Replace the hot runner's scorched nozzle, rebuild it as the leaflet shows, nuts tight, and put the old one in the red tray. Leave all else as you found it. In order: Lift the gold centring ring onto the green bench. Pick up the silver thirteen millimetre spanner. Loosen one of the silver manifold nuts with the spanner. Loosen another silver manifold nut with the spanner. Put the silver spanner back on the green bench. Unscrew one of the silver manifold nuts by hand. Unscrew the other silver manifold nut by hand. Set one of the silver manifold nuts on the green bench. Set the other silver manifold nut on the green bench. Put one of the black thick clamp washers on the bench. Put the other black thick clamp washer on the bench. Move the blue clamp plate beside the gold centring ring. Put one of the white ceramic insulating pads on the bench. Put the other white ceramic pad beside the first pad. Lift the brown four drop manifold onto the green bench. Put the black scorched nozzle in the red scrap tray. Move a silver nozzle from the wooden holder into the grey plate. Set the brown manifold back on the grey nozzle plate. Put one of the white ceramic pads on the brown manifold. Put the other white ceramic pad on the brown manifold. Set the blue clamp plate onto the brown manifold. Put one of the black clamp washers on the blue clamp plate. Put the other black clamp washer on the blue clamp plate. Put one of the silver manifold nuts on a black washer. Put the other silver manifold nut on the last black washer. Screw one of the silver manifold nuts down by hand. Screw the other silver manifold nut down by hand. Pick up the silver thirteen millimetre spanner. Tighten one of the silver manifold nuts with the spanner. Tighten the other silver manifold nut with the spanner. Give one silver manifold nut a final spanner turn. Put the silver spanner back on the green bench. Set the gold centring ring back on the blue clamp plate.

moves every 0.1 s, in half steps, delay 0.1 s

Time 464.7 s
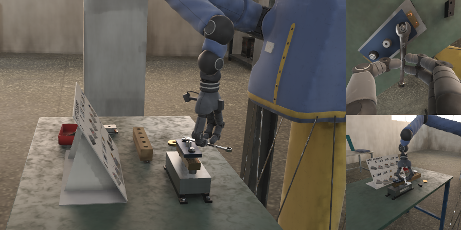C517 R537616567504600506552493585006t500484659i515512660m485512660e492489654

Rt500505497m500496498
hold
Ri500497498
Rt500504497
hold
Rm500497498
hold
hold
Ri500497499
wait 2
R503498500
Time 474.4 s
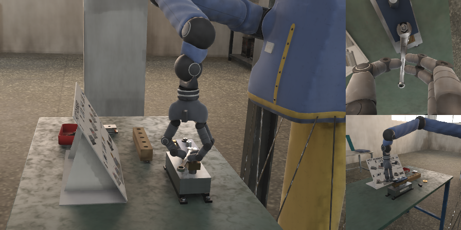C517 R520617535506600499595494470005t500485659i515513661m485513661e498501640

R474494512500538503500e490498513
R477496512500536500500e485508516
R484498509500522500500e490510510
hold
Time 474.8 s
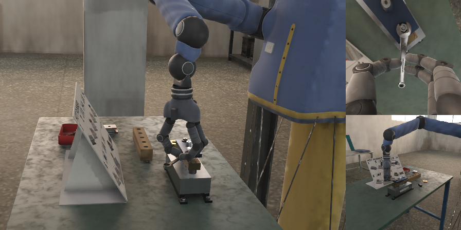C517 R516617537505600497584494447005t500485659i515513661m485513661e496500643

hold
hold
R492496506500508500500
R487496510500516500500
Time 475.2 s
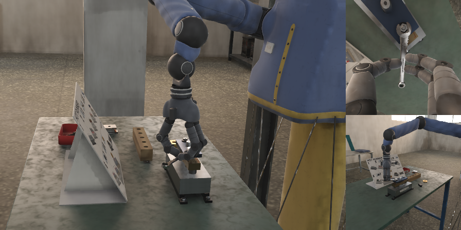C517 R515617537505600497584494445005t500485659i515513661m485513661e495500643

R486496511500520503500
R487496510500518503500
R490496507
R495496506500504500500
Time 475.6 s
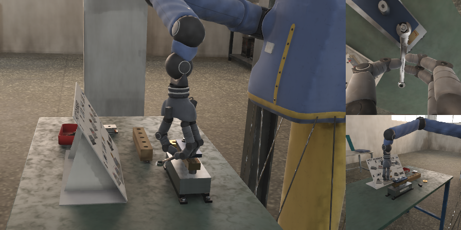C517 R513617539504600496575494435005t500485659i515513661m485513661e493502645

hold
hold
R495496506501506502500
R490496510501514502500e499488506
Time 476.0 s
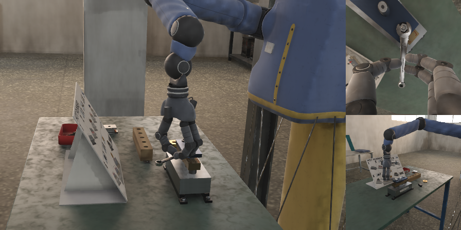C517 R513617539505600496574494433005t500485659i515513661m485513661e493502646

R487496512500518500500e500476507
R488496514500518500500e499482508
R490496510500512500500
hold
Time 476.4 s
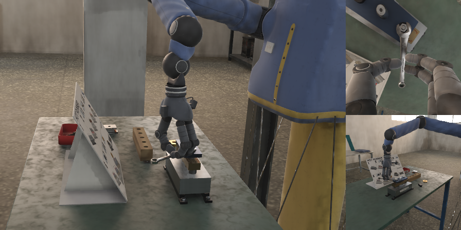C517 R511617540504600496565494425005t500485659i515513661m485513661e493499647

hold
hold
R493496508500508503500
R490496513501516502500
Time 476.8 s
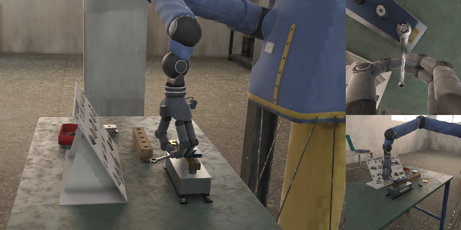C517 R511617541504600496564494424005t500485659i515513661m485513661e493499648

R489496516500520500500
R489496516500518500500t500511493m500489493
R491496512501512502500
hold
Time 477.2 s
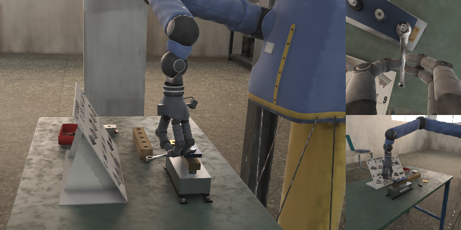C517 R510617542504600495554494416005t500485659i515513661m485513661e491501650

hold
R494496509500508500500
R491496514500516500500
R490496517500520500500
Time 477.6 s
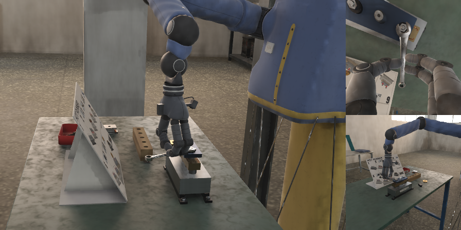C517 R509617543503600495549494413005t500485659i515513661m485513661e490501651

R490496517501518502500
R494496512501512502500
R496496508
R498496507500500500500
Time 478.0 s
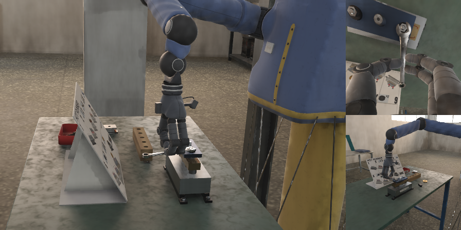C517 R508617545503600495540495408005t500485659i515513661m485513661e489502653

hold
R498496507500502500500
R496496511500508500500e498496504
R494496515501516502500e499484508
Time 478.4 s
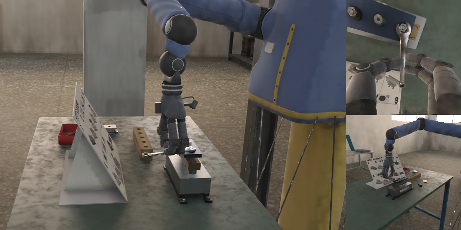C517 R508617545503600495539494408005t500485659i515513661m485513661e488502653

R493496518501520502500e504474505
R493496518500518500500e499484508
R495496514500512500500e496496508
hold
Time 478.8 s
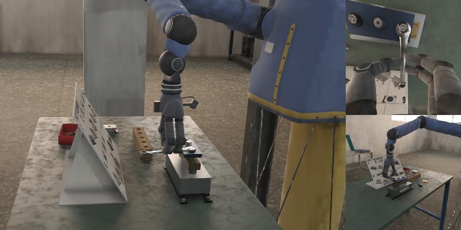C517 R507617547502600495528494404005t500485659i515513661m485513661e488498654

hold
R498496507
hold
R497496512500508500500
R496496518500516500500
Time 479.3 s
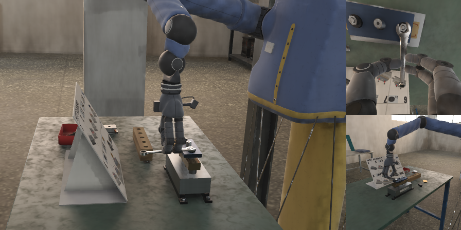C517 R507617547502600495526494404005t500485659i515513661m485513661e488498655

R496496521500520500500
R496496521501520502500
hold
hold
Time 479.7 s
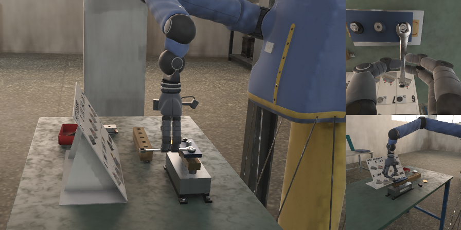C517 R506617550501600494513494401005t500485659i515513661m485513661e486499657

R499498508502502499500
hold
hold
R500496513500508500500
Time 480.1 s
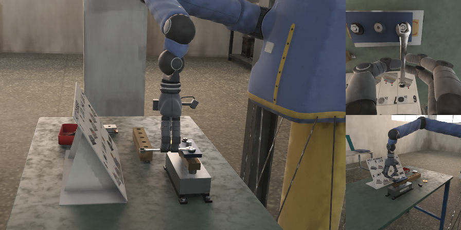C517 R506617550501600495512494401005t500485659i515513661m485514661e486500658

R498496517500516500500
R498496521501520502500
R498496521501520502500
hold
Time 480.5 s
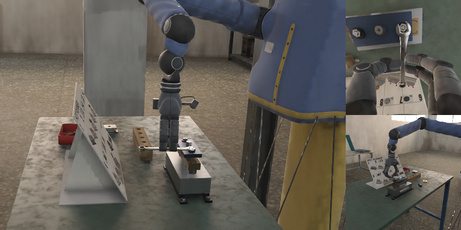C517 R506617552500600494501494400005t500485659i515513661m485514661e485501659

hold
hold
R501496514500510500500e496498508
R500496520500518500500e500484507
